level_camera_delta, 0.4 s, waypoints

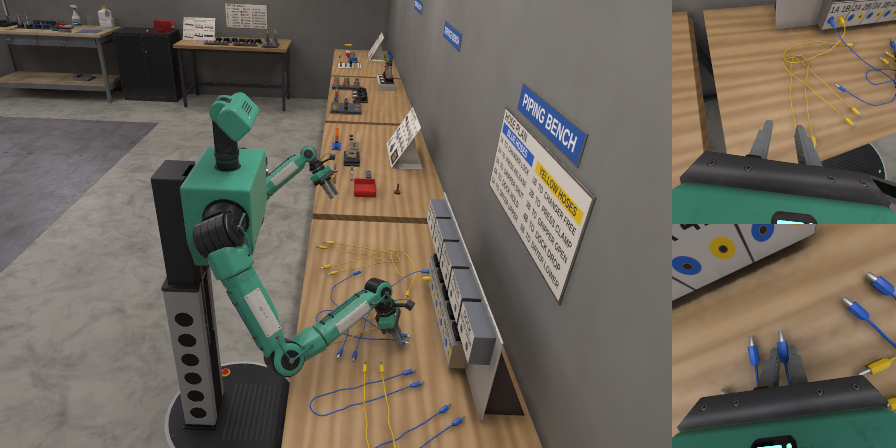R 255 1157 1244, 41 91 -11, -26 0 -96, 14. L 22 967 1954, 55 79 -28, -45 0 -89, 33. Base. Camera 1184, 2 50 87, 100 -3 0

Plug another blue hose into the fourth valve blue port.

R504429522500491500486 L500500500 B500500500
